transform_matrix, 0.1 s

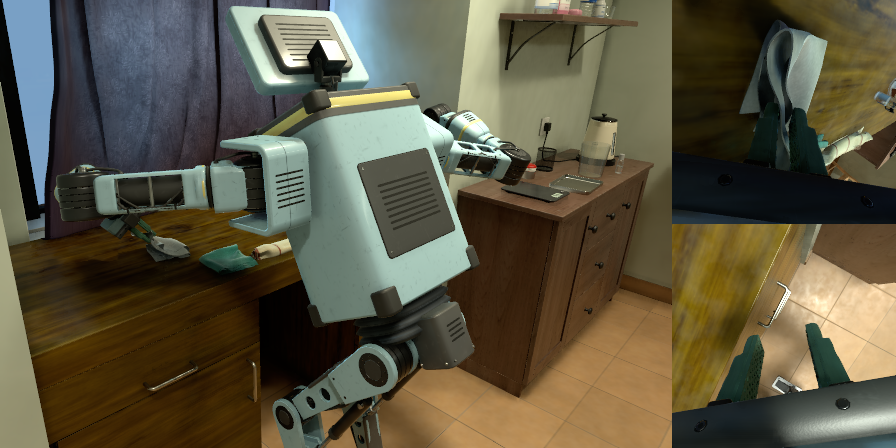R 242 -631 933, 17 -20 -97, -76 -65 0, 40. L 568 248 831, 1 -65 -76, 1 -76 65, 12. Base. Camera -730 878 1399, 64 -68 -36, -72 -69 4
right matrix: 0.629 -0.759 0.170 0.242 -0.732 -0.651 -0.199 -0.631 0.262 0.001 -0.965 0.933; gripper: 0.040
left matrix: 1.000 0.006 0.006 0.568 0.009 -0.761 -0.649 0.248 0.001 0.649 -0.761 0.831; gripper: 0.012
base: 0.000 0.000 0.000

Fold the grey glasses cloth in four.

right matrix: 0.629 -0.759 0.170 0.242 -0.733 -0.651 -0.199 -0.632 0.261 0.001 -0.965 0.932
left matrix: 1.000 0.008 0.004 0.564 0.009 -0.845 -0.535 0.245 -0.001 0.535 -0.845 0.846
